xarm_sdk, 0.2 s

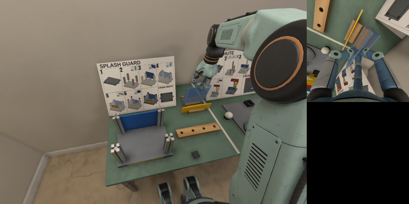R 473 -150 168, 0 0 -100, 100 0 0, 1, tips 0 -11 146, 5 5 146, -6 5 145. Base. Head -12 48. Camera 61 194 574, 65 -14 -74, -21 -98 0
arm.set_servo_cartesian([472.8, -150.0, 168.3, 179.8, 0.1, 89.8])
arm.set_gripper_position(6)
arm.move_thumb(0.0, -10.7, 146.2)
arm.move_index(5.1, 4.6, 145.6)
arm.move_middle(-6.3, 4.8, 144.8)
base.move(0.0, 0.0, 0.0)
head.move(-11.9, 48.0)

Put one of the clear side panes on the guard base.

arm.set_servo_cartesian([467.1, -147.8, 199.4, 179.9, 0.1, 89.8])
arm.set_gripper_position(44)
arm.move_thumb(0.0, 5.9, 136.8)
arm.move_index(-13.9, -8.3, 130.6)
arm.move_middle(11.7, -6.2, 131.8)
head.move(-11.7, 48.0)
